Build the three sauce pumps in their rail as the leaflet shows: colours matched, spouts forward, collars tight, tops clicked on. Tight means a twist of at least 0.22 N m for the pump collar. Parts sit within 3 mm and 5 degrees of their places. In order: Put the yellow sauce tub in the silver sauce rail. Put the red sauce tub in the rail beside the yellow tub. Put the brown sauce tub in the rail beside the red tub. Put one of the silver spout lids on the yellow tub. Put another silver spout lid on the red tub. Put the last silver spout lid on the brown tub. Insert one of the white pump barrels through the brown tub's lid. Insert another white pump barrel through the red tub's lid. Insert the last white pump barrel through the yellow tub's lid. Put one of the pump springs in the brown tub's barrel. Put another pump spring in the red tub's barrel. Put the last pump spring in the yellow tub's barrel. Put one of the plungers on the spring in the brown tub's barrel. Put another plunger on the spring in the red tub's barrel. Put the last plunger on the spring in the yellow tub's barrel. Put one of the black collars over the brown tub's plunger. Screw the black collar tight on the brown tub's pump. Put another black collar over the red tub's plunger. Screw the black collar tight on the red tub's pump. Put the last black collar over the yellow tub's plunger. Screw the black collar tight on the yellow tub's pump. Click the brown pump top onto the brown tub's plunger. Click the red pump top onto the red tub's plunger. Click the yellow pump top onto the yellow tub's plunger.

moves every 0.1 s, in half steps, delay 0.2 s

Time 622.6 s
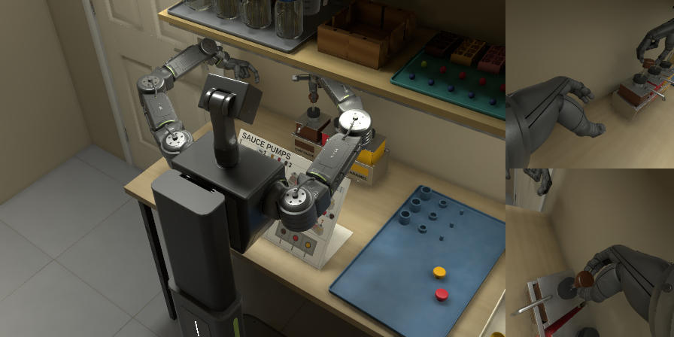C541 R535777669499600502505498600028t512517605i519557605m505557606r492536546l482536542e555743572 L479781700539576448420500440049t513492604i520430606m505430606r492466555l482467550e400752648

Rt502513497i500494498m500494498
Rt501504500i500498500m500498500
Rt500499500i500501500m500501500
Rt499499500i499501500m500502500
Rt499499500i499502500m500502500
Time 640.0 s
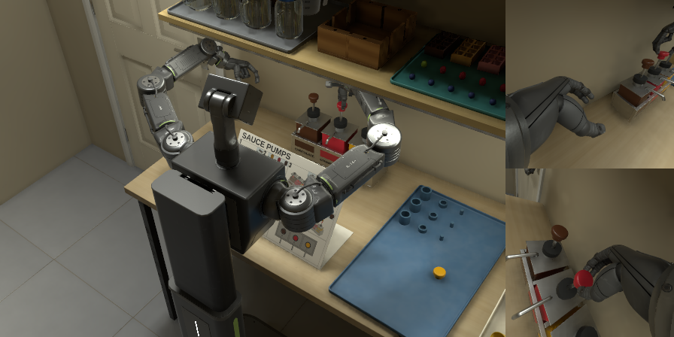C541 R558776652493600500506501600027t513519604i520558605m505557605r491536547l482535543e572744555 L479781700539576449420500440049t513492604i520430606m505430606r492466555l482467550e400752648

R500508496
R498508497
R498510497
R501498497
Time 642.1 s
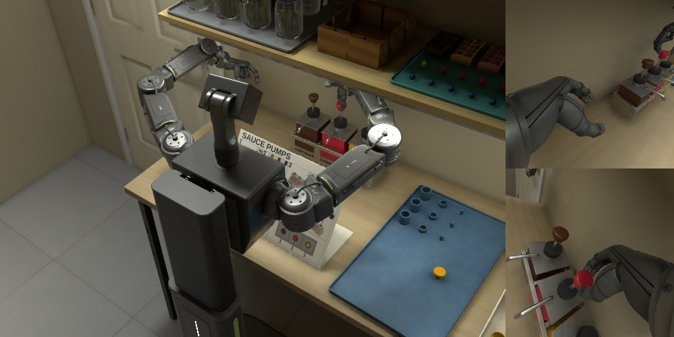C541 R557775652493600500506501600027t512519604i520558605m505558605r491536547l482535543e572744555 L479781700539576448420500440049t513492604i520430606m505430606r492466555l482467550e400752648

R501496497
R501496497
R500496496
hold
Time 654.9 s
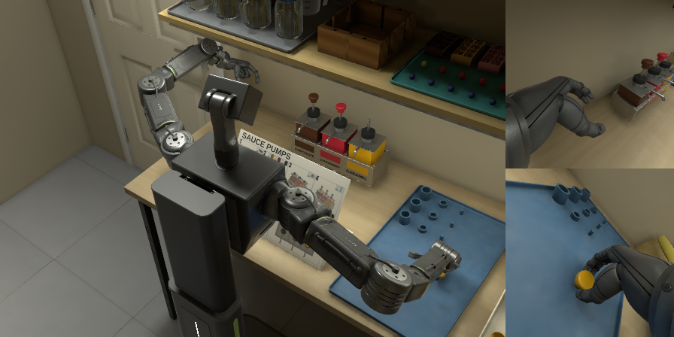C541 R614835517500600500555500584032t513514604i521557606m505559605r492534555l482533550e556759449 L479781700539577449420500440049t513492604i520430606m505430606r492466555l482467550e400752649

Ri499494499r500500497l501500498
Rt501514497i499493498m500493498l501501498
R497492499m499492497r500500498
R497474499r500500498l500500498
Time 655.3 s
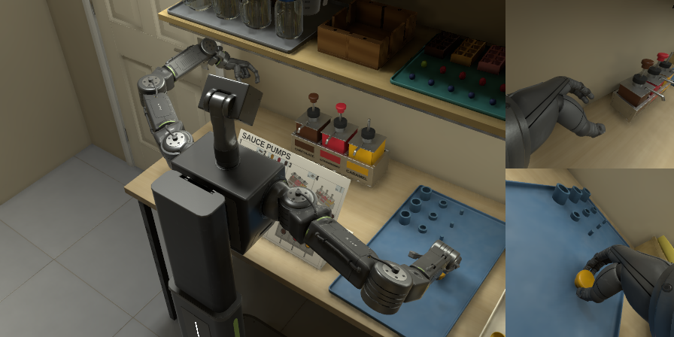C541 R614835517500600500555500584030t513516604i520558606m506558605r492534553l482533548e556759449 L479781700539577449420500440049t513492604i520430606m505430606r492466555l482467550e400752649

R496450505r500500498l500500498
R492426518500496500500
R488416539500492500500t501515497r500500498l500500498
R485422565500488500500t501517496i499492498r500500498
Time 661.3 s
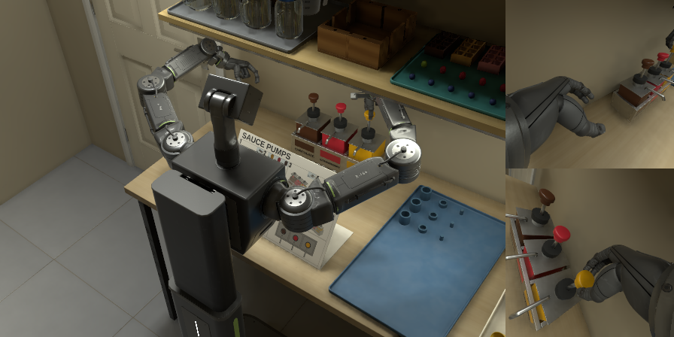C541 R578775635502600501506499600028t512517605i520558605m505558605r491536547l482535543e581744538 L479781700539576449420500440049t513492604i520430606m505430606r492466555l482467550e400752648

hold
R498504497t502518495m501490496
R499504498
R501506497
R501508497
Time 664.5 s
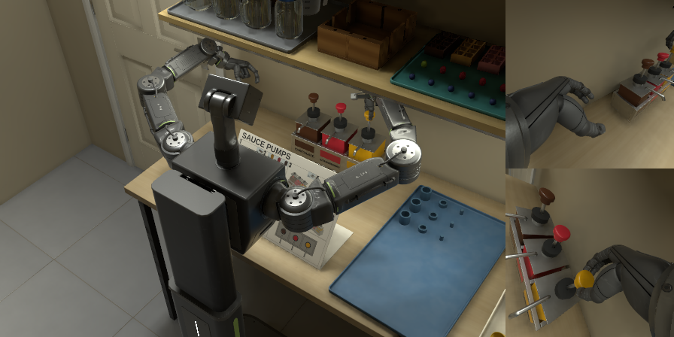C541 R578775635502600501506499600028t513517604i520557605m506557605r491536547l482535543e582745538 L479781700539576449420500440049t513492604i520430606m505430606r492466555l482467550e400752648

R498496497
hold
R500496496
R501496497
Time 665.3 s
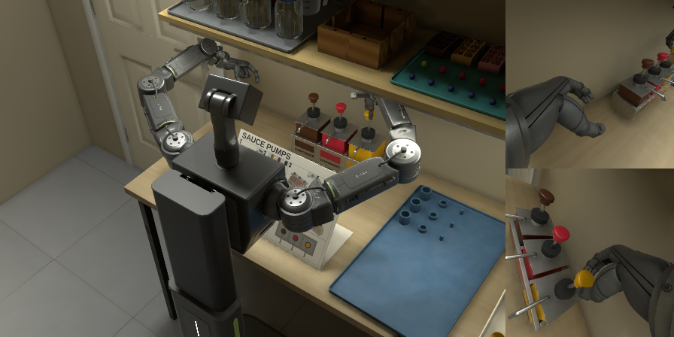C541 R578774635502600500506499600028t513517605i520558605m505557605r491536547l482535543e581745538 L479781700539577448420500440049t513492604i520430606m505430606r492466555l482467550e400752648

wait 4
R499500498
R499504498
R499508498
R501510497
R501510497
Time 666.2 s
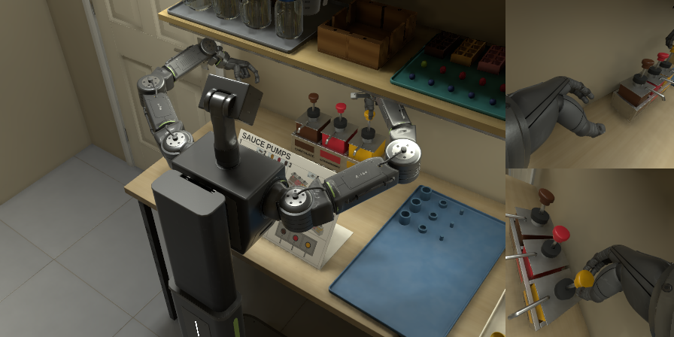C541 R578775635502600501506499600028t513517605i520558605m505557605r491536547l482535543e581745538 L479781700539577449420500440049t513492604i520430606m505430606r492466555l482467550e400752648

R501510497
R501508497
hold
R501502497
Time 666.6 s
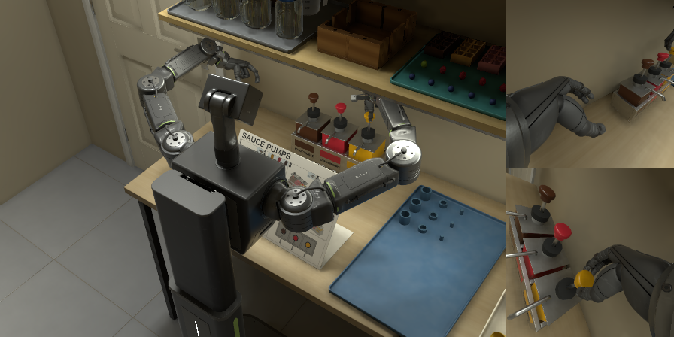C541 R578777636502600500506499600028t513517605i520558605m505557605r491536547l482535543e582746538 L479781700539577449420500440049t513492604i520430606m505430606r492466555l482467550e400752648

hold
R500500496
R500500496
hold
Rt500518496
Rt500517496
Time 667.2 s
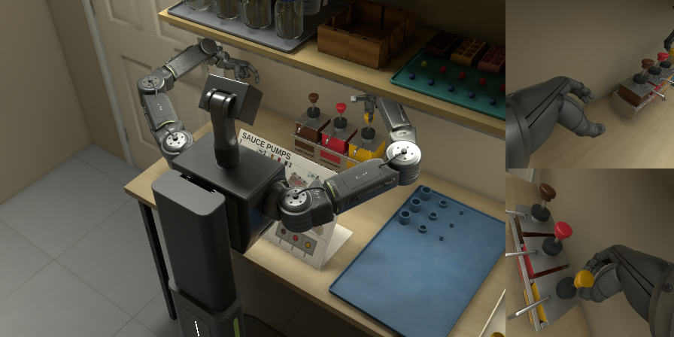C541 R578778635502600501506499600028t513517605i520558605m505557605r491536547l482535543e582746538 L479781700539576449420500440049t513492604i520430606m505430606r492466555l482467550e400752648

Rt500508499i499496499m500496499
Rt501500500i500501500m500500501
Rt501499500m500501500
Rt500499500i500502500m500502500
Rt500498500i500502500m500502499
Rt500497500i500503500m500503500
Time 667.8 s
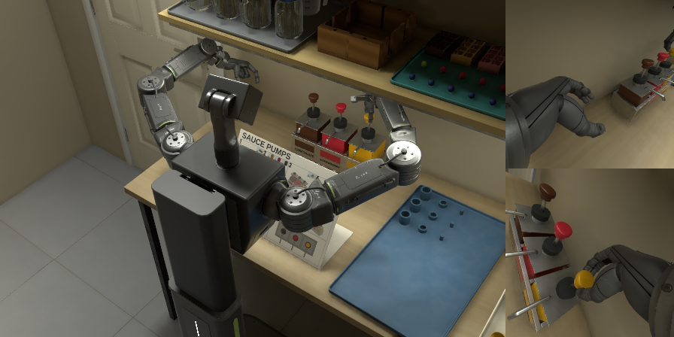C541 R578778635502600501506499600031t513515605i520559606m505558606r491536547l482535543e582746538 L479781700539576449420500440049t513492604i520430606m505430606r492466555l482467550e400752648

Rt500493500i500510500m500509500r500500501l500499501
Ri500510500m500510500r500498505l500498505
Rr500499504l500499503
Rt499499500r500499506l500499502
Rl501500501
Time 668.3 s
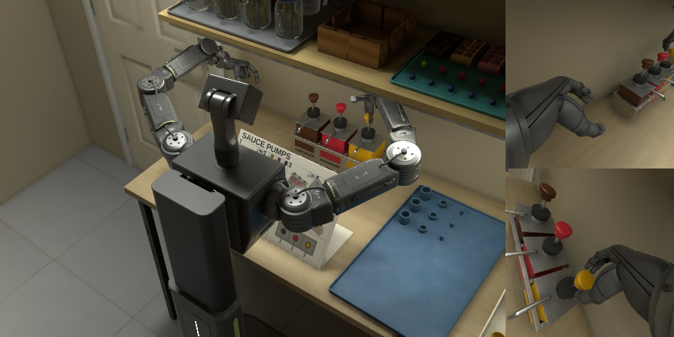C541 R578778635502600501506499600046t513509605i520568606m505567605r491535548l482534544e582746538 L479781700539576448420500440049t513492604i520430606m505430606r492466555l482467550e400752648

Rr500499504
Rr500500502l501500501
Rl500500501
Rl500500501
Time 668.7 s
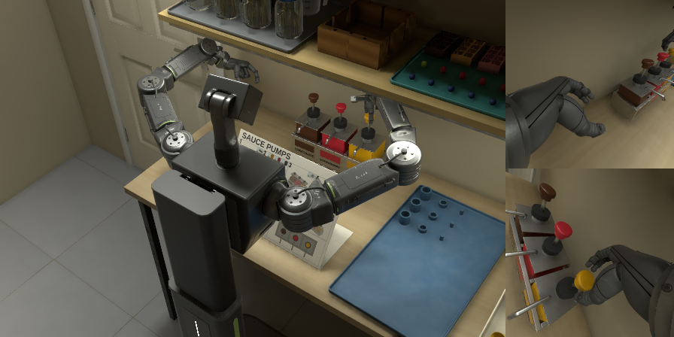C541 R578778635502600501506499600050t512508605i520571606m505570605r491534555l482533547e582746538 L479781700539576449420500440049t513492604i520430606m505430606r492466555l482467550e400752648

Rl500500501
Rl500500501
Rl500500501
R501498497t500496500i500504500m500504501l500500502
R501490497t500490500i500510500m500510500
R501482497t500485500i499514500m500515500
R500476496499500503500t500485498i499512499m500515499
R503474494i500508499m500510500
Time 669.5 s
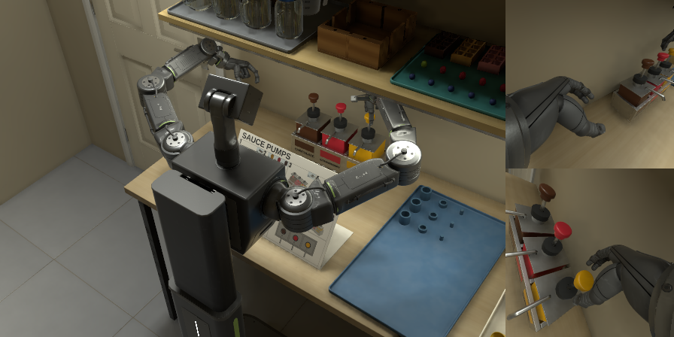C541 R578777636502600501506499600063t512502605i520578606m505577606r491534555l482533550e582746538 L479781700539576449420500440049t513492604i520430606m505430606r492466555l482467550e400752648

R515480482
R532490467i500503499
R550496447501502502500
R564504430501504502500
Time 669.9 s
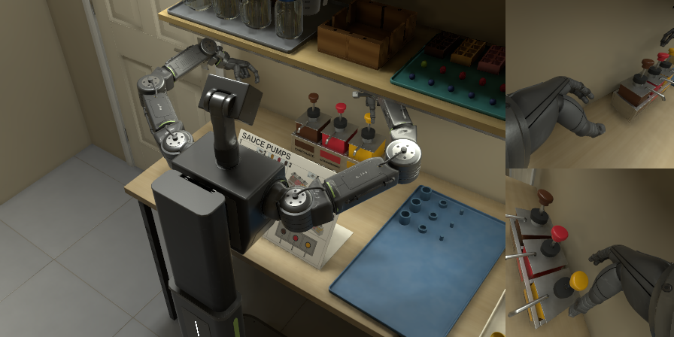C541 R580773634501600500506500600081t512490603i520588605m505590605r491534555l482533550e582745538 L479781700539576448420500440049t513492604i520430606m505430606r492466555l482467550e400752648

R562512415500508500500e521512425
R551522405500510500500e519512414
R538530399500512500500
R530534397498512501500
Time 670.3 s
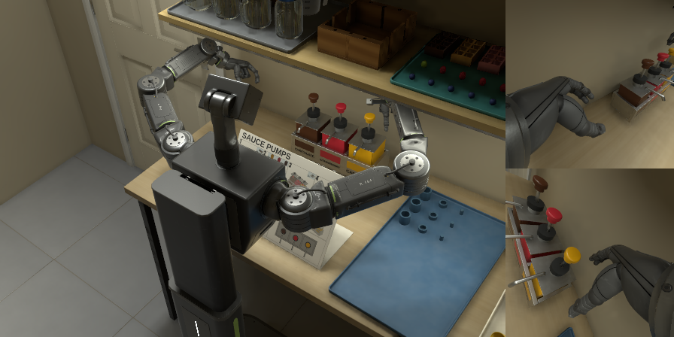C541 R589775623500600501509499600081t512489603i520589604m505590605r491534555l482533550e585747528 L479781700539576448420500440049t513492604i520430606m505430606r492466555l482467550e400752648

R526534394498512501500
R526530394498514501500
R523526394498514501500
R520524391498514501500
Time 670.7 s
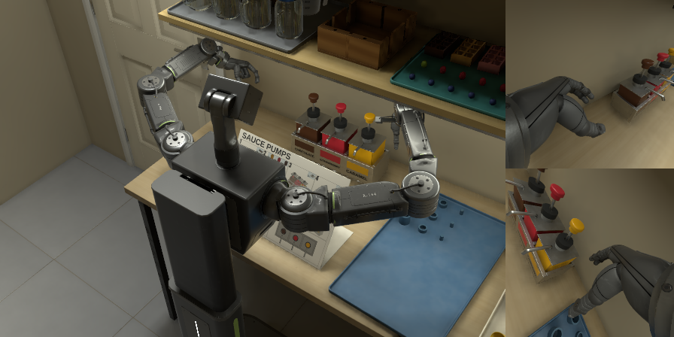C541 R595780606500600501516499599081t512489603i520589604m505590605r491534555l482533550e587750511 L479781700539576448420500440049t513492604i520430606m505430606r492466555l482467550e400752648

R517522390498516501500
R517522390500516500500
R515522391500516500500
R515522391498514501500
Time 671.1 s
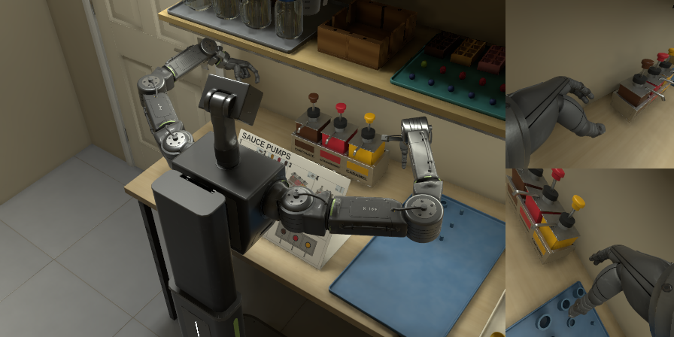C541 R598784588500600500525499597081t512489603i520589604m505590605r491534555l482533550e585753494 L479781700539576448420500440049t513492604i520430606m505430606r492466555l482467550e400752648

R516522393498514501500
R517522395498514501500
R515520403498514501500
R512518414498512501500
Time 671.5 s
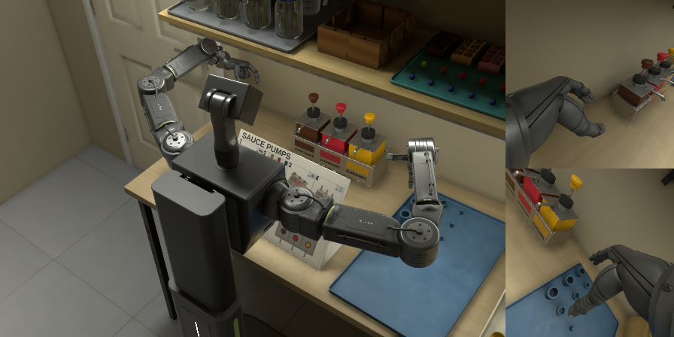C541 R601788570501600501533499594081t512489603i520589604m505590605r491534555l482533550e579756477 L479781700539577448420500440049t513492604i520430606m505430606r492466555l482467550e400752648

R508514430498510501500
R506510448
R502506468500504500500
hold
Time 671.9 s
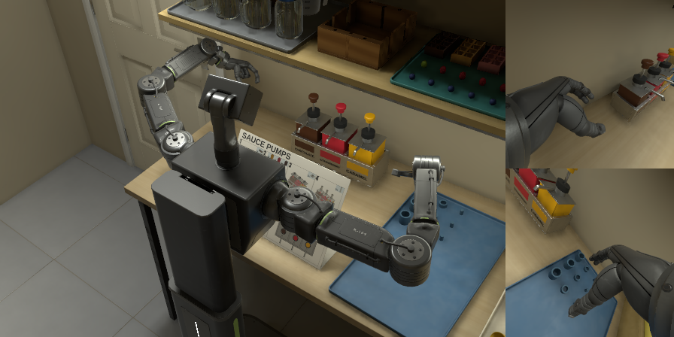C541 R603791556500600500540500592081t512489603i520589604m505590605r491534555l482533550e572757465 L479781700539577449420500440049t513492604i520430606m505430606r492466555l482467550e400752649

hold
hold
R499498498
hold
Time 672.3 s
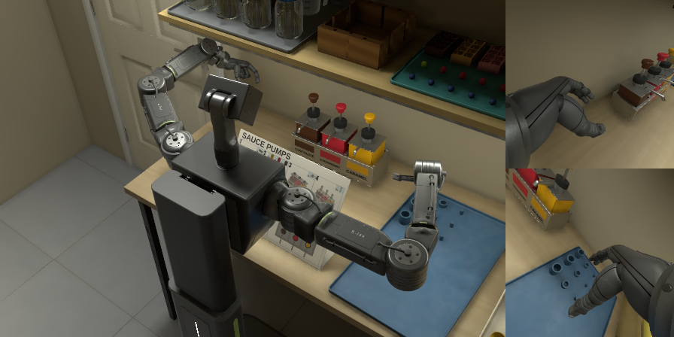C541 R604792554500600500541500591081t512489603i520589604m505590605r491534555l482533550e570757462 L479781700539577449420500440049t513492604i520430606m505430606r492466555l482467550e400752649

hold
R497498499
hold
hold
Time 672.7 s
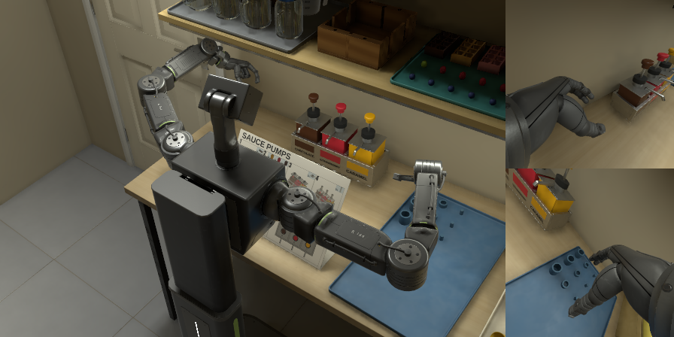C541 R604792554500600500541500591081t512489603i520589604m505590605r491534555l482533550e570757462 L479781700539577449420500440049t513492604i520430606m505430606r492466555l482467550e400752649

hold
hold
hold
hold
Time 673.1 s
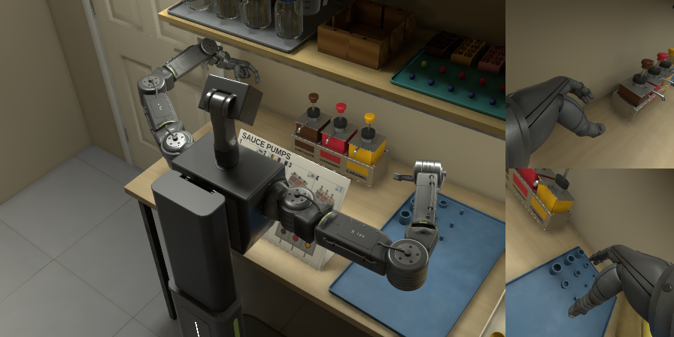C541 R604792554500600500541500591081t512489603i520589604m505590605r491534555l482533550e570757462 L479781700539577449420500440049t513492604i520430606m505430606r492466555l482467550e400752649

done
